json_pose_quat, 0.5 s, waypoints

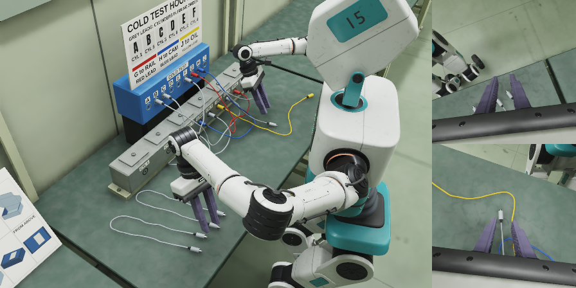R 342 -347 92, -45 6 -89, 12 99 0, 35. L 370 347 200, -32 19 -93, 50 87 0, 27. Base. Camera 185 977 1103, 19 -71 -68, -96 -28 1
{"right": {"position": [0.342, -0.347, 0.092], "rotation": [0.231, -0.059, -0.971, -0.015], "gripper": 0.035}, "left": {"position": [0.370, 0.347, 0.200], "rotation": [0.183, -0.252, -0.949, -0.050], "gripper": 0.027}, "base": [0.000, 0.000, 0.000]}

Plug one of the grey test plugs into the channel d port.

{"right": {"position": [0.342, -0.349, 0.078], "rotation": [0.232, 0.028, -0.972, 0.006], "gripper": 0.032}, "left": {"position": [0.371, 0.347, 0.200]}}
